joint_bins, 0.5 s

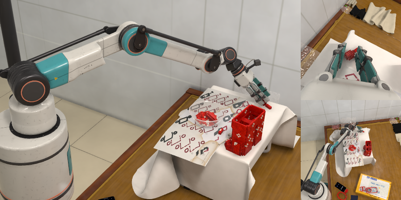R joints -13 78 118 -34 59 53, 1014 109 318, 62 -35 -71, -49 -87 0, 37. Torso joints 7. Camera 121 -1487 1449, 19 82 -55, 97 -24 -1

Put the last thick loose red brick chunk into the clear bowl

127 115 128 128 128 129 57 128
